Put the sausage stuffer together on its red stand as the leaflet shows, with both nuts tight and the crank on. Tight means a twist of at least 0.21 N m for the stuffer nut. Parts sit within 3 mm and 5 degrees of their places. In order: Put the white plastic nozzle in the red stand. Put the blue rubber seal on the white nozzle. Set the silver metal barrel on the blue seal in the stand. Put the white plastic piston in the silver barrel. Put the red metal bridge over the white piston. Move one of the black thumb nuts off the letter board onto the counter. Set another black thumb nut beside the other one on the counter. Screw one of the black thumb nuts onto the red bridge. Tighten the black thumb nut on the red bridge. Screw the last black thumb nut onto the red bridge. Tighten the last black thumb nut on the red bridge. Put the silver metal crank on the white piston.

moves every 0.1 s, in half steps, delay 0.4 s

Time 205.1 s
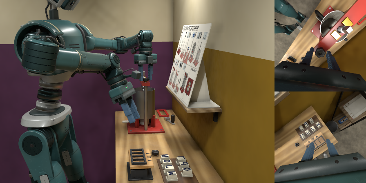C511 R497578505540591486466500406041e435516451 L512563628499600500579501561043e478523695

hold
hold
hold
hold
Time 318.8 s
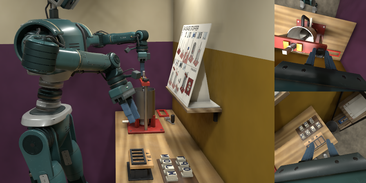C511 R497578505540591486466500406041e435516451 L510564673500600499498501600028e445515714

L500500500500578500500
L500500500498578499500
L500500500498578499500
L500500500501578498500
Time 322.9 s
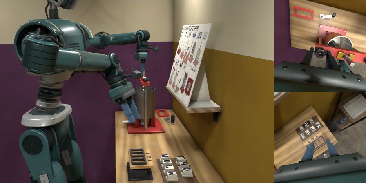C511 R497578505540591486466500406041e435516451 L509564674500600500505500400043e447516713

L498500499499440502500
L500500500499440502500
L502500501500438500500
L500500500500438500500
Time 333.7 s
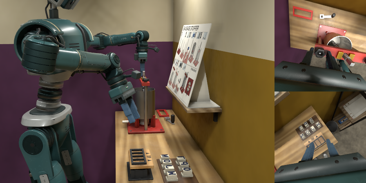C511 R497578505540591486466500406041e435516451 L509564673500600499506499400043e446518713

L500500500500440500500
L500500500500440500500
L500500500500440500500
L502500501500438500500
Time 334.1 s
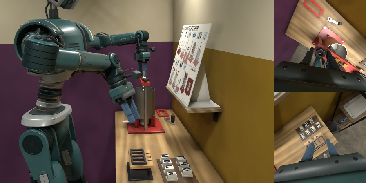C511 R497578505540591486466500406041e435516451 L509564674501600499548499412043e446517713

L502500501500440500500
L500500500499440502500
L500500500499440502500
L500500500500438500500
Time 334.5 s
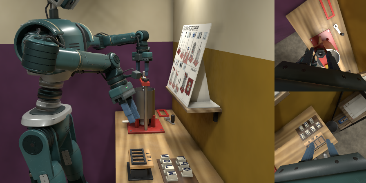C511 R497578505540591486466500406041e435516451 L509564673501600500582499443043e446517714

L500500500500438500500
L500500500500440500500
L500500500500440500500
L500500500500438500500
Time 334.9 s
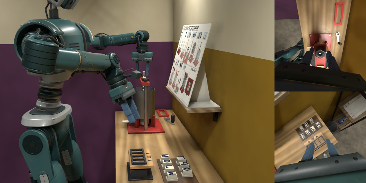C511 R497578505540591486466500406041e435516451 L509564673500600500599500486043e446518713

L500500500500438500500
L501500498500440500500
L499500497502440501500
L498500499501440503500
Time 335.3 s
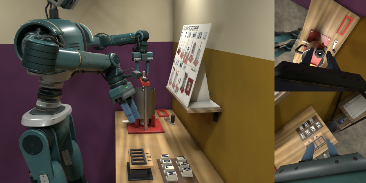C511 R497578505540591486466500406041e435516451 L509564673500600500595500532043e446518713

L500500500499440502500
L502500501500438500500
L500500500500438500500
L500500500500440500500
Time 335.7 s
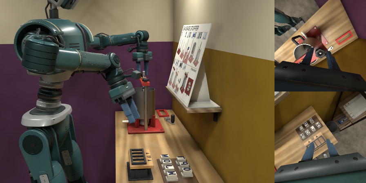C511 R497578505540591486466500406041e435516451 L509564673500600501571500571043e446518713

L500500500500440500500
L500500500500444500500
L499500502500464500500
hold
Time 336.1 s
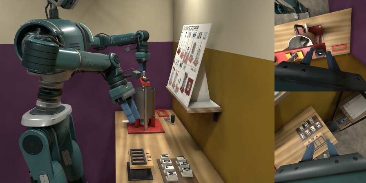C511 R497578505540591486466500406041e435516451 L510564673499600500531500595043e446518713

hold
hold
hold
L499500497
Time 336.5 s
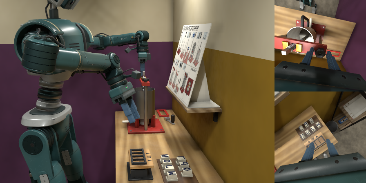C511 R497578505540591486466500406041e435516451 L510564674499600500498500600043e446518713

hold
L500500500
hold
hold
L500500500500500500497
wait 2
L500500500500500500497
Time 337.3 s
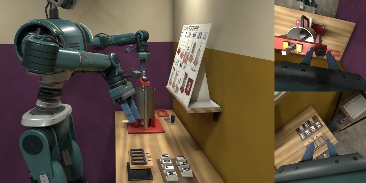C511 R497578505540591486466500406041e435516451 L510564673499600500498500600043e446518713

hold
L500500500500500500497
hold
L500500500500500500497
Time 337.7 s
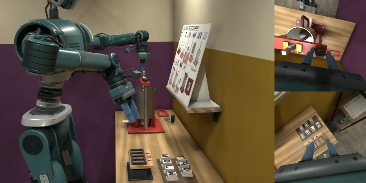C511 R497578505540591486466500406041e435516451 L510564673499600500498500600037e446518713

hold
L500500500500500500497
hold
L500500500500500500497
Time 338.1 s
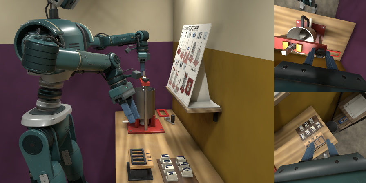C511 R497578505540591486466500406041e435516451 L510564673499600500498500600031e446518713

hold
L500500500500500500497
hold
L500500500500500500497
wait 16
L500500500500518500500
L500500500500550500500
L500500500500572500500
L500500500500578500500
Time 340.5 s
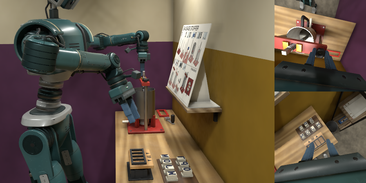C511 R497578505540591486466500406041e435516451 L510564673499600500498500600028e446518713

L500500500500578500500
L500500500498578499500
L500500500498580499500
L500500500501578498500
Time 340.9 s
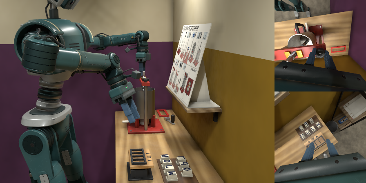C511 R497578505540591486466500406041e435516451 L509564673499600500537500593028e446518713

L500500500501578498500
L500500500500578500500
L500500500500580500500
L500500500498580499500
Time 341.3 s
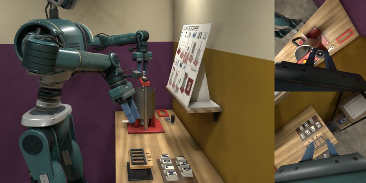C511 R497578505540591486466500406041e435516451 L509564673499600500583500556028e446518713

L500500500498578499500
L500500500500578500500
L500500500501580498500
L500500500501580498500
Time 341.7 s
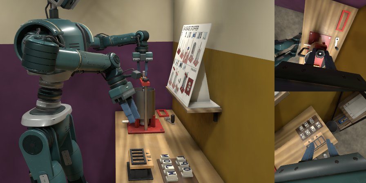C511 R497578505540591486466500406041e435516451 L509564673500600500600500492028e446518713

L500500500500578500500
L500500500500578500500
L500500500500578500500
L500500500500578500500
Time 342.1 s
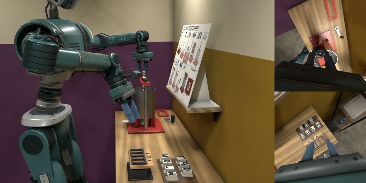C511 R497578505540591486466500406041e435516451 L509564673501600500578499437028e446519713

L500500500500578500500
L500500500500562500500
L500500500498530499500
hold
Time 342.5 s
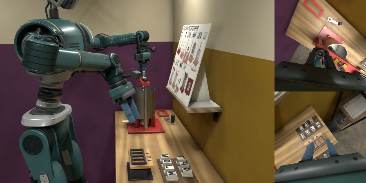C511 R497578505540591486466500406041e435516451 L509564674501600500536499407028e446519713

hold
L500500500500498500515e501508498
hold
hold
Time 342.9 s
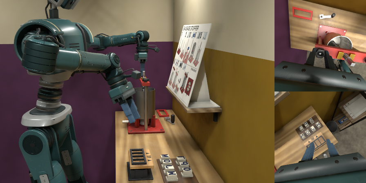C511 R497578505540591486466500406041e435516451 L509564674501600499501499400028e446519713

hold
hold
hold
hold
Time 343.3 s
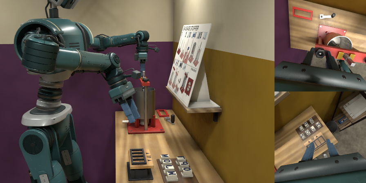C511 R497578505540591486466500406041e435515451 L509564674501600499502499400043e446520713

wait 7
L500500500500500500497
hold
L500500500500500500497
hold
L500500500500500500497
hold
L500500500500500500497
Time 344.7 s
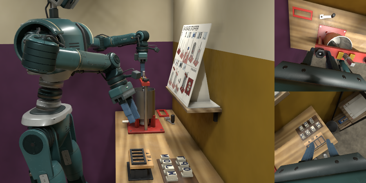C511 R497578505540591486466500406041e435516451 L509564674501600499502499400037e446520713

hold
L500500500500500500497
hold
L500500500500500500497
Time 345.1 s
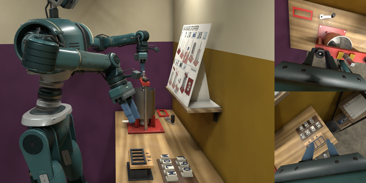C511 R497578505540591486466500406041e435516451 L509564674501600499502499400034e446520713

hold
L500500500500500500497
hold
L500500500500500500497
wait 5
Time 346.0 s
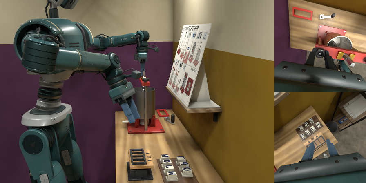C511 R497578505540591486466500406041e435516451 L509564674501600499502499400028e446520713

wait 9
L500500500500500500516
hold
hold
hold
hold
hold
hold
hold
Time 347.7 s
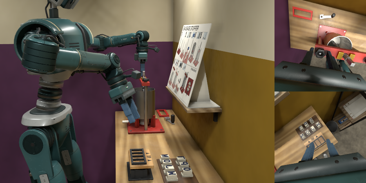C511 R497578505540591486466500406041e435516451 L509564674501600499502499400044e446520713

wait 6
L500500500500486500500
L500500500500462500500
L500500500500444500500
L500500500500440500500
L500500500500438500500
L500500500500438500500
L500500500500440500500
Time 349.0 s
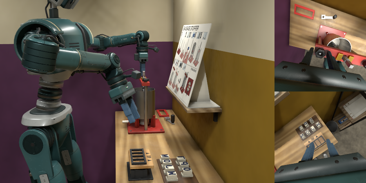C511 R497578505540591486466500406041e435516451 L509564674501600499521499402044e446520713

L500500500500440500500
L500500500499440502500
L500500500499438502500
L500500500500438500500
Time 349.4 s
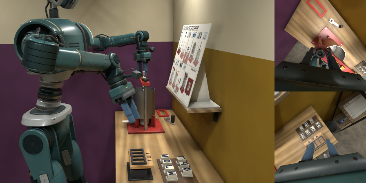C511 R497578505540591486466500406041e435516451 L509564673501600499558499419044e446520713

L500500500500440500500
L500500500500440500500
L500500500500440500500
L500500500500438500500
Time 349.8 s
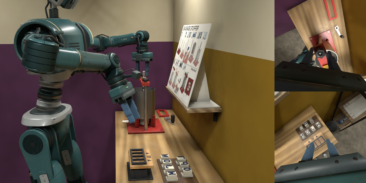C511 R497578505540591486466500406041e435516451 L509564673500600500588499453044e446520713

L500500500500438500500
L500500500500440500500
L500500500500440500500
L500500500500438500500
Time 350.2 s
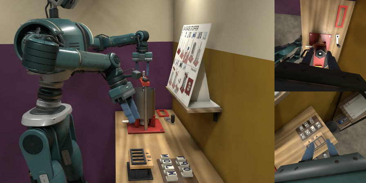C511 R497578505540591486466500406041e435516451 L509564673500600500600500503044e446520713

L500500500500440500500
L502500501499440502500
L502500501499438502500
L501500498500438500500
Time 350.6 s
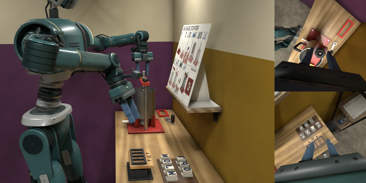C511 R497578505540591486466500406041e435516451 L509564673500600500590500543044e446520713

L498500499502440501500
L498500499500440500500
L500500500500440500500
L500500500500440500500
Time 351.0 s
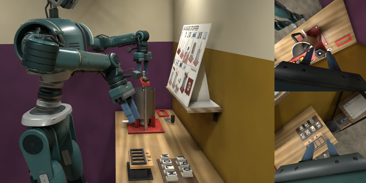C511 R497578505540591486466500406041e435516451 L510564673500600500556500583044e446520713

L500500500500452500500
L500500500
L500500500500494500500
hold
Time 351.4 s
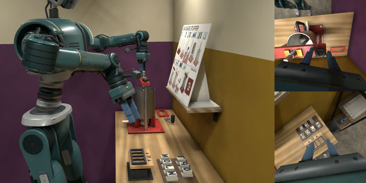C511 R497578505540591486466500406041e435516451 L510564673500600500520500598044e446520713

hold
hold
hold
hold
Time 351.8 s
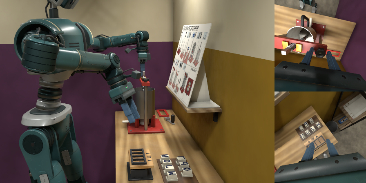C511 R497578505540591486466500406041e435516451 L510564673500600500498500600044e446520713

L500500500500502500497
hold
L500500500500500500497
hold
L500500500500500500497
hold
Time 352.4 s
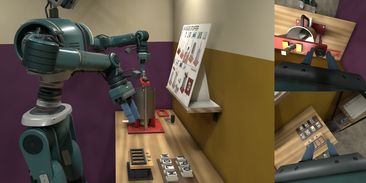C511 R497578505540591486466500406041e435516451 L510564673500600500498500600041e446520713

L500500500500500500497
hold
L500500500500500500497
hold
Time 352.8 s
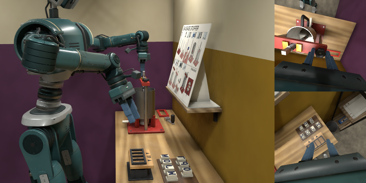C511 R497578505540591486466500406041e435516451 L510564673500600500498500600035e446520713

L500500500500500500497
hold
L500500500500500500497
hold
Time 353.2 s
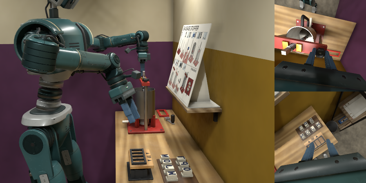C511 R497578505540591486466500406041e435516451 L510564673500600500498500600028e446520713

L500500500500500500497
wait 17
L500500500500506500500
L500500500500520500500
L500500500500528500500
L500500500500530500500
L500500500500530500500
L500500500500530500500
L500500500500530500500
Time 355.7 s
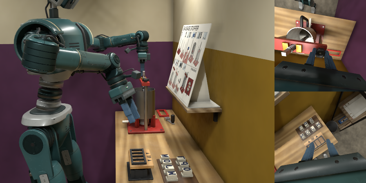C511 R497578505540591486466500406041e435516451 L510564673500600500505500600028e446520713

L500500500500532500500
L500500500500532500500
L500500500500530500500
L500500500500530500500
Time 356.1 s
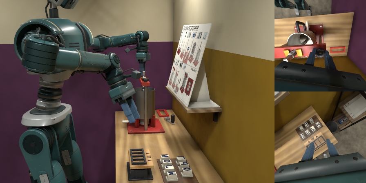C511 R497578505540591486466500406041e435516451 L510564673500600500530500595028e446520713

L500500500500530500500
L500500500500530500500
L500500500500530500500
L500500500500530500500
